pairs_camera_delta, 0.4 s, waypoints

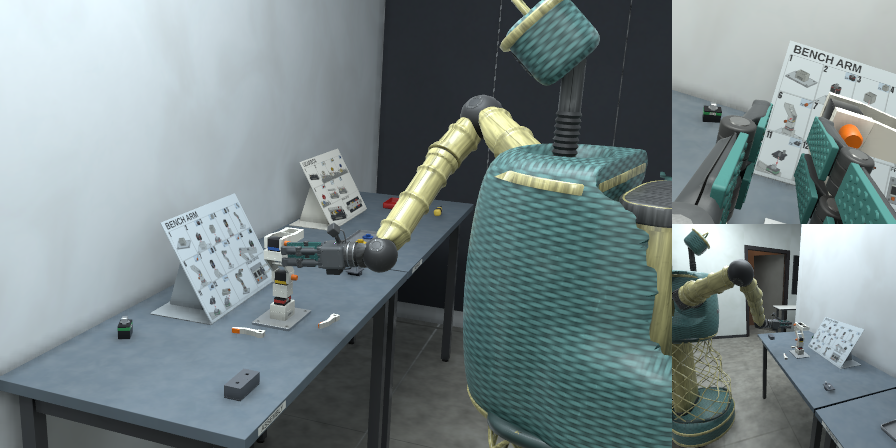R -112 76 1873, -95 1 31, 30 -23 93, 30. Base. Camera 764, 3 -97 -25

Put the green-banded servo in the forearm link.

position x=-100 y=+40 z=-71 rotation rx=-3.3 ry=-9.3 rz=-24.3 | base forward=+0 left=+0 turn_left=+0.0
